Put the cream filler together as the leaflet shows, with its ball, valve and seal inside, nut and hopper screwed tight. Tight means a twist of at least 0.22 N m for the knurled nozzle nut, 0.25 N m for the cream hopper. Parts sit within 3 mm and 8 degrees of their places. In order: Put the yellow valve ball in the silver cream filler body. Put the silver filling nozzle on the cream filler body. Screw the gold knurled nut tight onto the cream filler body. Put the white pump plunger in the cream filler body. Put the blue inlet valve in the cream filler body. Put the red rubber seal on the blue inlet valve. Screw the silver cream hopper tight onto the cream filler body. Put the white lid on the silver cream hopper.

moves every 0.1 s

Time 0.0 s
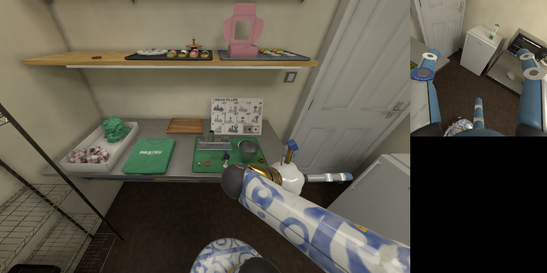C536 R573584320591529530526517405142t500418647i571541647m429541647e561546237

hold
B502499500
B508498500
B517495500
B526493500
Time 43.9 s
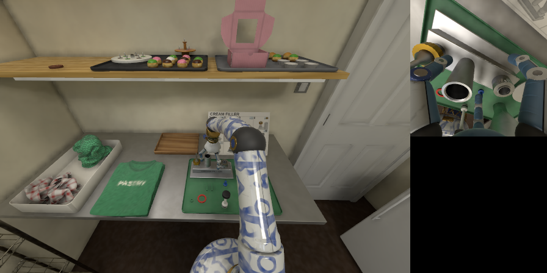C536 R509655406499600502600501499113t500439647i558533646m442533647e529564334

R497500478t500494499
R489499481
R482499486
R478500494t500495499
R476500503t500492499
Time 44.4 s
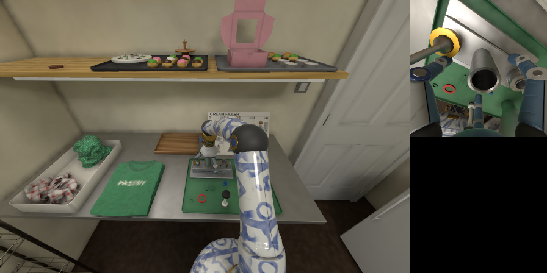C536 R503655399500600502600500500114t500439647i558533646m442533647e528559329

R477500513t500491499
R479500521t500491499
R484501520t500496499
R489501510t500501500
R491500502t500503501
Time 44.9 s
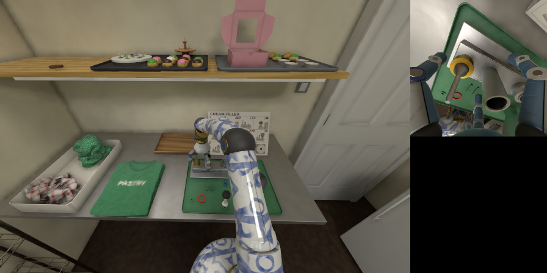C536 R494655405500600502600500499119t500430646i558533646m442533647e523566334

R492500500
R493500500t500508500i495497500m505497500
R493500500t500512500i490494500m510495500
R493499500t500511500i489494500m510494500
R493500500500498500500t500507500i489494500m510494500
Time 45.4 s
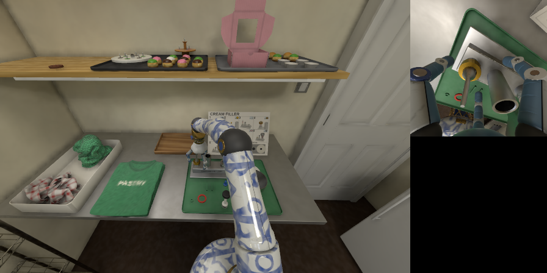C536 R490655405499600502600501499096t500443647i548528646m451528647e521567334

R493500500500495500500t500504500i489494500m510494500
R494500501500493500500t500504500i490494500m510494500
R495499501500490500500t500506500i490494500m510494500
R496499500500486500500t500508500i490494500m511494500
R496499500500484500500t500510500i490494500m511494500
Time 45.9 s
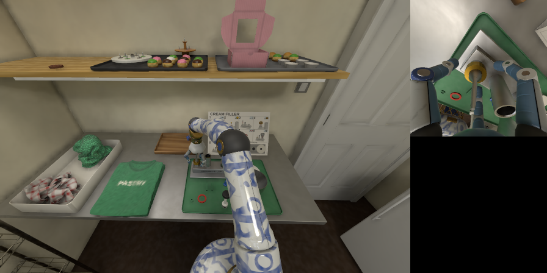C536 R487655405499600502598500518067t500452647i533519647m467519647e520568335

R497500500500484500500t500512500i490494500m511494500
R497500500500485501500t500512500i490494500m511494500
R498499499500486501500t500512500i491495500m509495500
R500500500500488500500t500512500i496497500m505497500
R500501500500491500500t500512500i499500500m500500499
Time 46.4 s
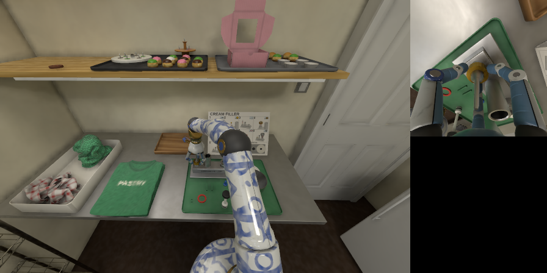C536 R486655405498600502591501541038t500471647i522513647m477512647e521568336

R499501500500494500500t500501499i496497498m505498498
Rt500505497i487492494m515493494
R500501500500508500500t500510494i480487489m522488489e502500500
R500500499500523500500t500509496i484491492m518491492
R499500499500537500500i483492493m518490492
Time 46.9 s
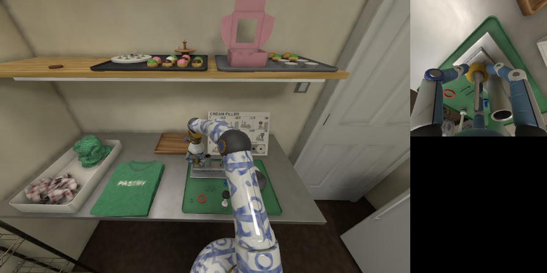C536 R486656405499600502597501525035t500472645i522511646m479512646e521568336

R499499500500548500500t500511496i481492491m519489491
R499499500500549500500t500513495i479490489m521488489
R499499500501544500500i478490489m522487489
R499499500501532500500t500507498i488494495m512493495
R499498501500516500500t500499500i500500501m501500500
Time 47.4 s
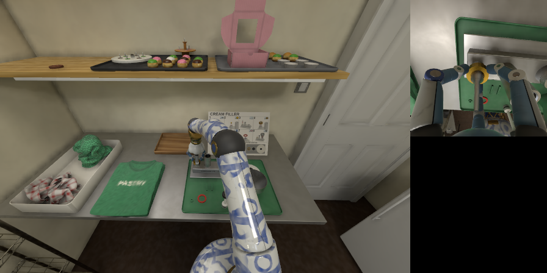C536 R487656404500600502590501456036t500472645i521512646m478513647e516567334

R499498501500505500500i501500500m499500500
Rt500498500i501501500m499500500
Rt500497500i502501499m499500499
R500500500t500497500i502501499m499500499
Rt500499500m499500499
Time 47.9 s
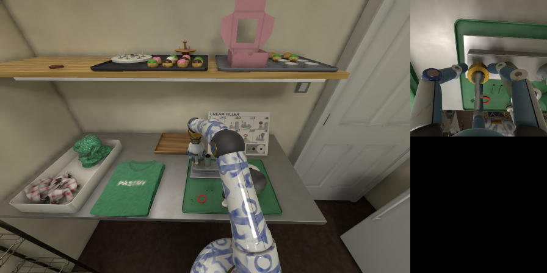C536 R486655404500600503589501454043t500468645i524513646m475515646e515567333

R501500500500492500500t500502500
R500499500500477500500e508502503
R500499500500463500500
R501500500500453500500
R501500500500451500500
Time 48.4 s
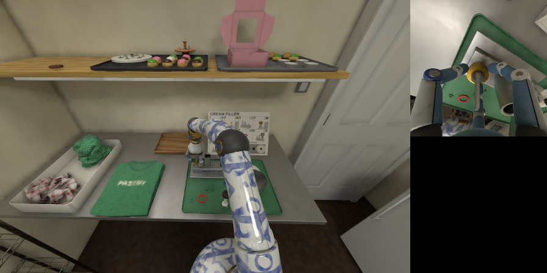C536 R486655405499600502600501509042t500470645i525514646m475514646e519567335

R500500500500455500500t500499500i503502500m497502500
R500500501500468500500t500503501i497499501m503498501
R500501500500485500500t500498501
Rm504498500
R501501500500500500500i495498500m505497500
Rt500507499i492496497m508495497
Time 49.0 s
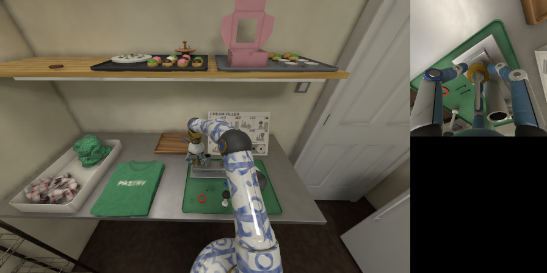C536 R486655405498600502589501545040t500468647i523513647m477513647e521568336

Rt500515495i484491492m516491492
R500500500500508500500t500519493i478488488m522488488
R500499500500523500500
R500499500500538500500
R500499500500548500500e493498497
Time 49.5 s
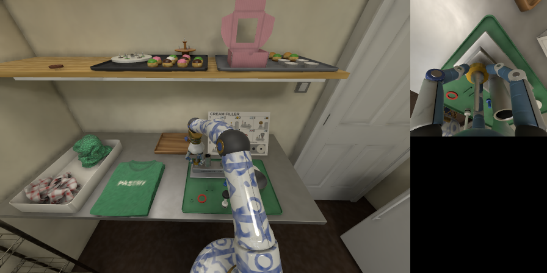C536 R486656405499600502599501517035t500473646i522511646m479513646e519568335

R500499500500549500500t500516494
R499499500500544500500i478490489m520486489
R500499501500532500500t500508497i488496495m509492495
R500498500500516500500t500499500i499503500m498497500
Ri500504500m498498500
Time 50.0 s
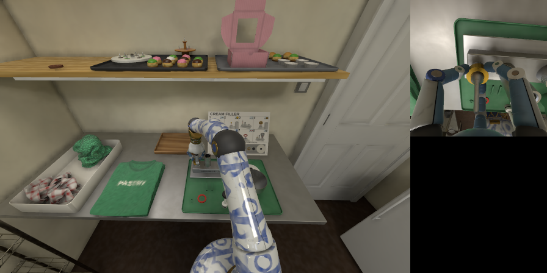C536 R487656404500600502589501455037t500472646i524506646m482519646e516567334

Rt500498500i501504500m497498500
R499499500t500498500i501503500m497498500
Rt500497500i502503500m497498500
Rm496498500
Rt500500499m497498499
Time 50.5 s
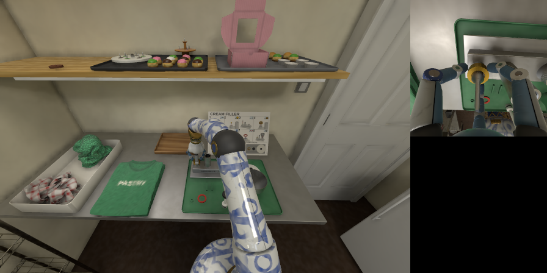C536 R486655404500600502589501454043t500468646i526512646m476517647e516567334

R501500500500498500500t500501500i501501500m498499500
R500499500500485500500t500500501i502503500m497500500
R500499500500470500500t500499501
R500499500500457500500
R500500500500451500500
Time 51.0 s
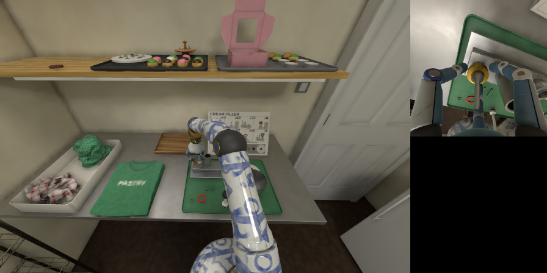C536 R486655405500600502600501491047t500468647i528515646m473516646e518567334

R500500500500453500500e512502504
R500500500500461500500t500503500i498499500m502499500
R501501500500476500500t500505500i493497500m507496500
Rt500505500i491496500m508495500
R500501500t500501500i496498500m504497500
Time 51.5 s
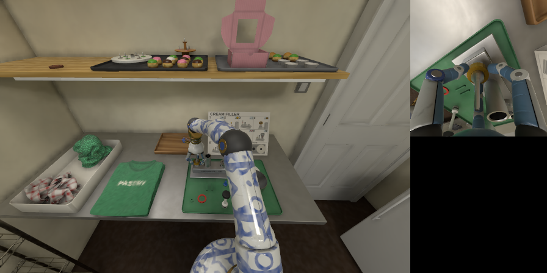C536 R486655405499600502589500545039t500471647i523513646m477513647e521568336

Rt500502500i500499500m501499500
Rt500508497i492495496m509495496
R500500500500503500500t500515494i484491492m517491492
R500500500500515500500t500519492i479488489m522487488
R500500500500530500500
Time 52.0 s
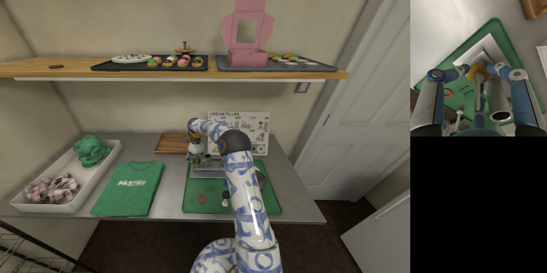C536 R486656405499600502595500532035t500473646i523510646m481514646e521568336

R501500500500544500500i478490490m519486489
R500500501501551500500i476493490m516483490
R500499500501548500500i475498490m514479490
R500499499500540500500t500513495i483496493m512484492e495499497
R500499500500524500500t500505498i494500498m503493498
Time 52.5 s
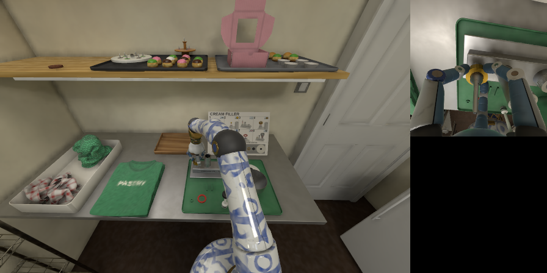C536 R487656405500600502591501458034t500473646i521505644m487522645e516567334

R499498498500510500500t500499500i503500501m497498501
Rt500499500i504502501m496499501
Rt500498500i503503501m496499501
Rt500498500i502502500m496498500
Rt500496500i503503500m495499500
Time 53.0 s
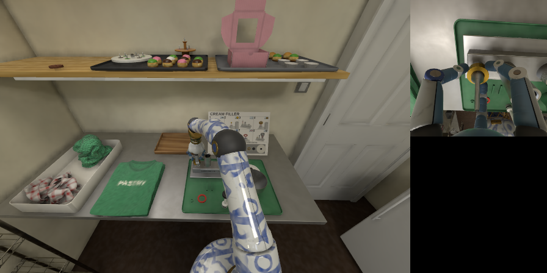C536 R486655404500600503589501454041t500470646i527507646m482521646e516567334

Rt500498500
Ri502504500m495500500
Ri501505501m494497501
Ri500506501m495496501
R500499500t500499500m496497501
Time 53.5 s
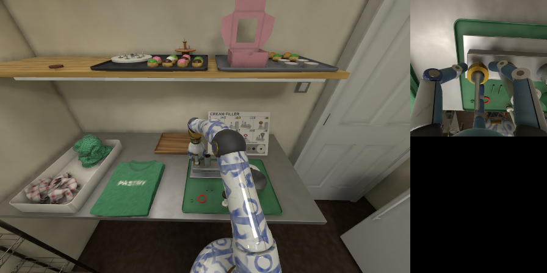C536 R486655404500600503589501454047t500468646i528514646m474518647e516567334

R500493500i500503500m498498500
R501485499i500502500m498499500
R501472497
R503461494500499500500
R508453486500497500500
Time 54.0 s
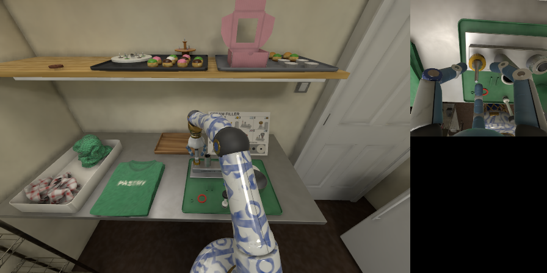C536 R487642402500600503589501455049t500467646i528516647m472517647e517563330

R515453478499494500500
R522460466499492500500
R526471457499490500500
R530484451499489500500
R532494449499488499500
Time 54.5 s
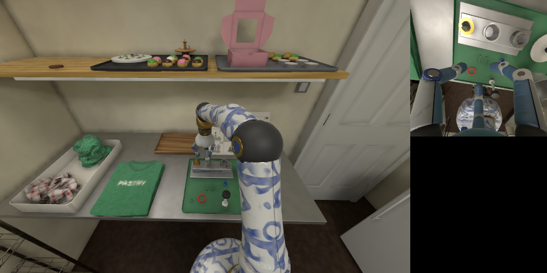C536 R500627383499600503595502470049t500467646i528516647m472517647e526546311

R533500449499488499500
R534504450499488500500
R534512451499488500500
R533522452499488500500
R530530457499489499500
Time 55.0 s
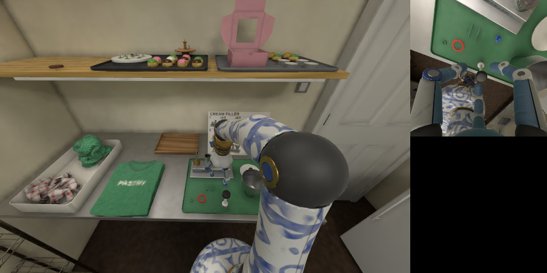C536 R518633358499600504600502491049t500467646i528516647m472517647e531536287

R526532464499491499500t500497500i503502500m497501500
R518525475499494499500
R510516485499497500500
R505508493
hold
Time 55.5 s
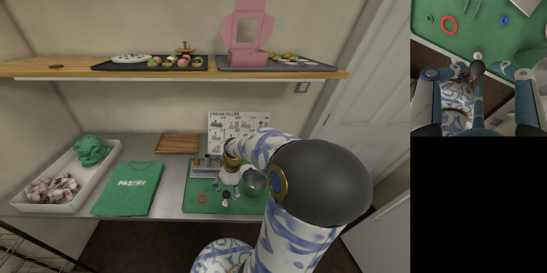C536 R525643349499600503600501499055t500464646i531518647m469518647e532535282

hold
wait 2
R499506499
R498513498
R498517498
R498516499t500502500i498499500m503499500
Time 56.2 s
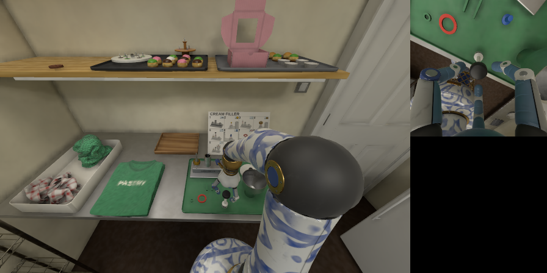C536 R524647348499600502600501499055t500464646i531518647m469518647e532536285

R499511500t500508500i493496500m508496500
Rt500512500i490494500m511494500
Rt500512500i490494500m511494500
Rt500511500i490494500m509494500
R500500500t500505498i492496497m508495497
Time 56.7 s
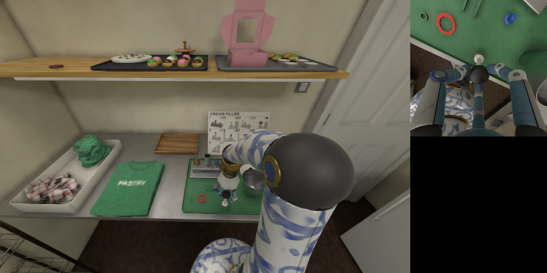C536 R524650348499600502600501499033t500477647i522513648m479513648e532536287

Rt500512494i483490491m517490490
R500500500t500519489i474485483m526485482
R500494500t500520489
R501486500m525486485
R500473501500499500500
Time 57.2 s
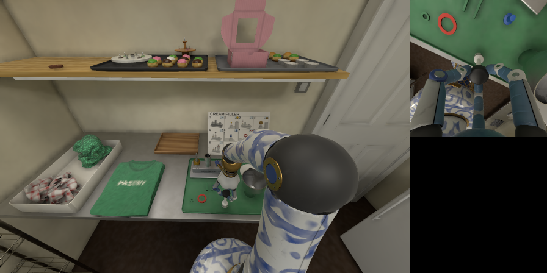C536 R524648348499600503600501499030t500477646i521512646m480511646e532536285

R499462503t500519491
R495455510500498500500
R492453519500497500500
R488454530499495500500
R486457539499494500500
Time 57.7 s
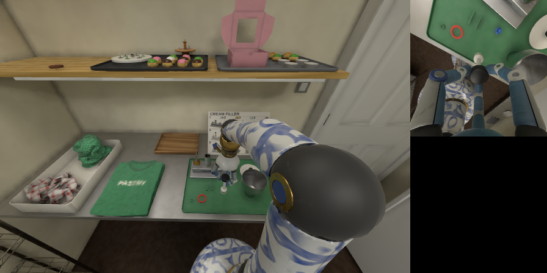C536 R521625356499600503600501503030t500477646i521512646m480511646e532535280

R484469548499493500500
R482481554500492500500
R481492556500491500500e501516553
R480498555501491500500e500521554
R481501554501491500500
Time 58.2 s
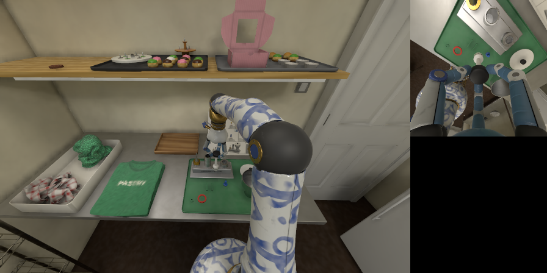C536 R511616382499600501598501518030t500477646i521512646m480511646e531542304

R481502552501491500500
R483502545501493500500
R486503537501494501500
R490502526501496501500
R493501516501497500500
